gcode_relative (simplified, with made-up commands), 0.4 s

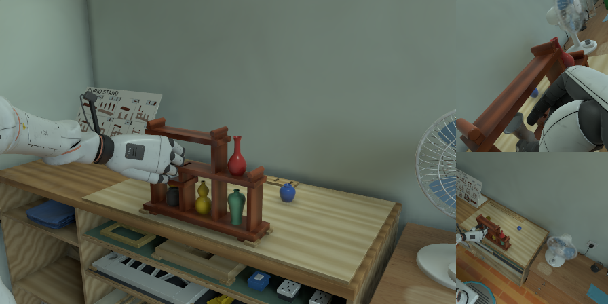R 614 154 177, 86 29 -42, 32 -95 0, 14, tips 21 41 176, 22 92 178, 9 62 106, -14 58 93, -31 55 84. Base. Camera -153 -505 475, 82 51 -28, 53 -85 0

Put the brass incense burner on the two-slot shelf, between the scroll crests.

G91 G1 X-34.6 Y-10.0 Z1.0 A0.2 B-0.4 C0.0 S14.0
